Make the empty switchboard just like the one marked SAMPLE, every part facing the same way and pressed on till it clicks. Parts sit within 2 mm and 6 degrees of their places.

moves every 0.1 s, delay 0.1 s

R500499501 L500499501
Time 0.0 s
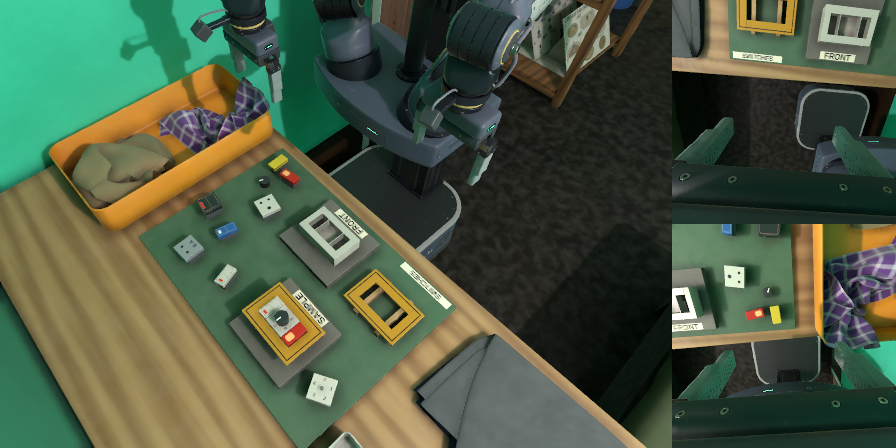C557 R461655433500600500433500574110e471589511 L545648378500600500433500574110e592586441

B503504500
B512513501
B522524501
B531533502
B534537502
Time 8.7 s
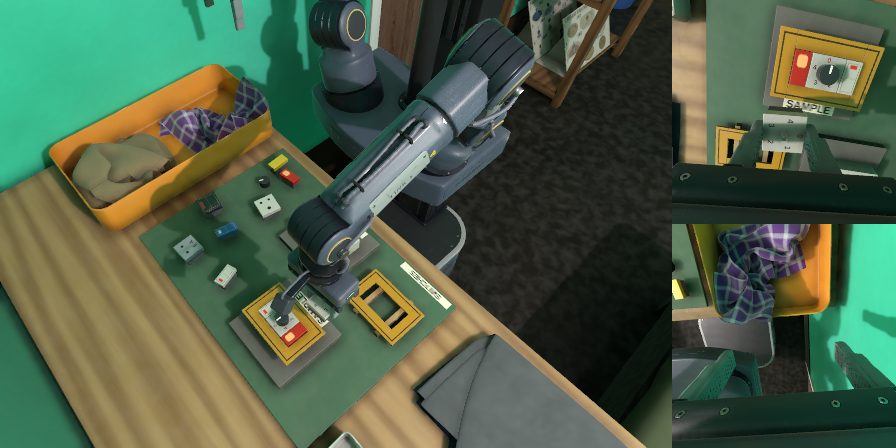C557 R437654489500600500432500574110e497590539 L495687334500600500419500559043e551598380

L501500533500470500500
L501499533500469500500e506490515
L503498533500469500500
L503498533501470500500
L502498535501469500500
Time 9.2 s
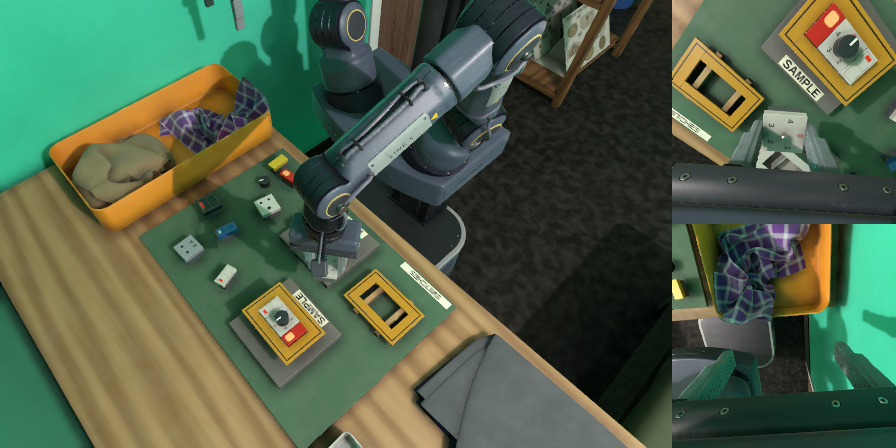C557 R437653489500600500432500574110e497590539 L496687351500600500400500506043e554592389

L502498535500468500500
L502498536500469500500
L502500538500470500500
L501504539500470500500
L501514532500474500500
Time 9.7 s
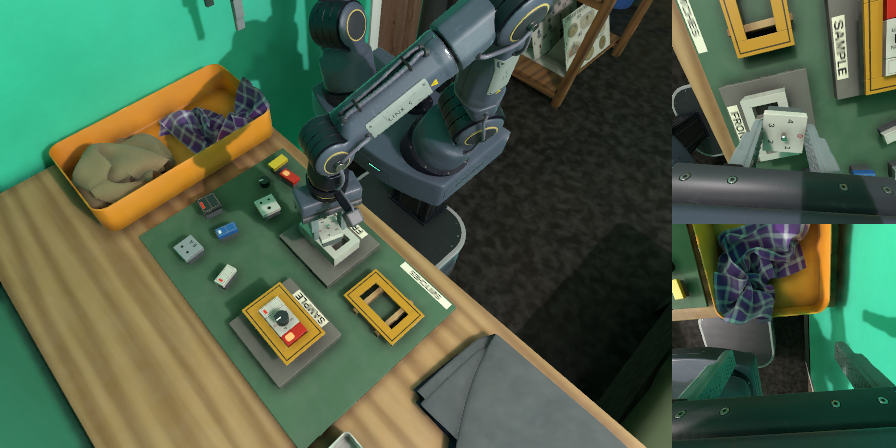C557 R437654489500600500432500574110e497590539 L496687371500600500413500450043e557587398

L501523522500480500500
L501524511501488500500
L501518503
L501509500
hold
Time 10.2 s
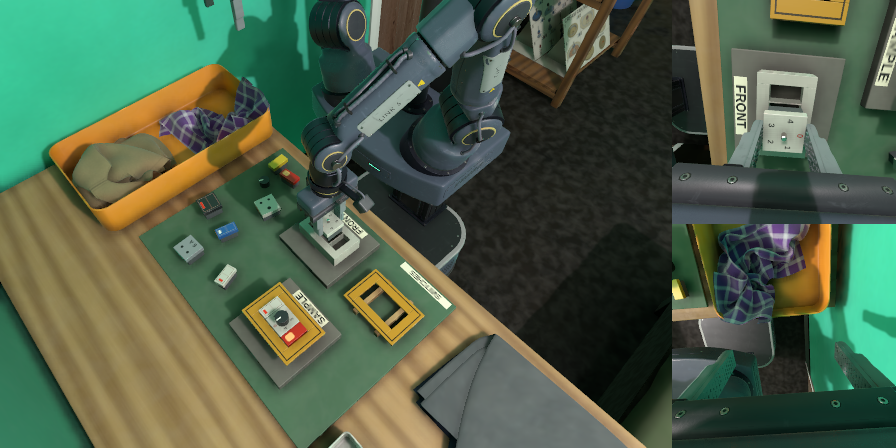C557 R437654489500600500432500574110e497590539 L496697377500600501425501434043e552588398

hold
hold
L501501501
L501502501
L501503501
L501503500
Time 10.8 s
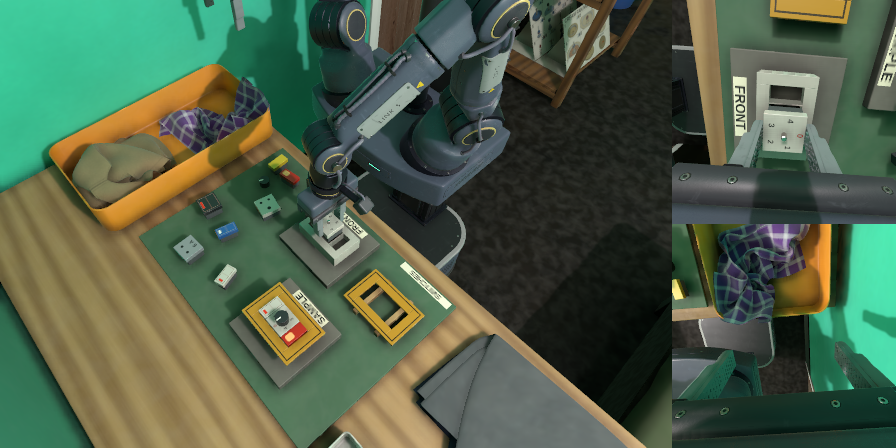C557 R437654489500600500432500574110e497590539 L496698377500600500425501434043e551588398

L502504500
L502504500
L501504500
L500504501
L500504501
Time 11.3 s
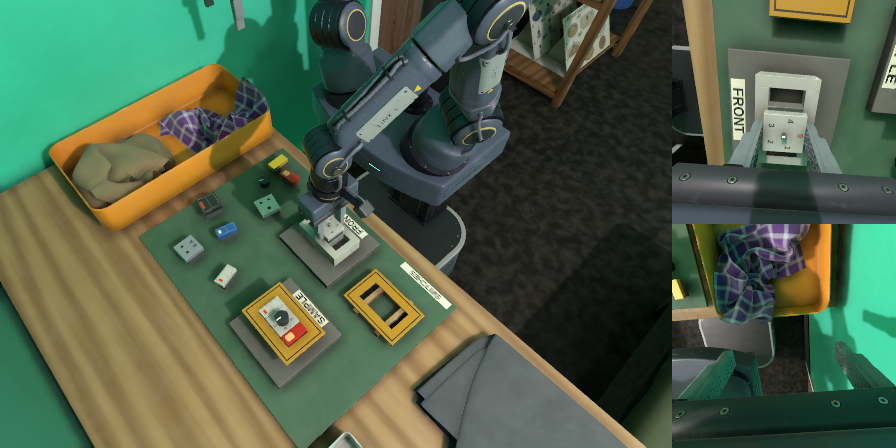C557 R437654489500600500432500574110e497590539 L496701377500600500425501434043e549589398

L500504501
L501504501
L501504501
L501504500
L500505500
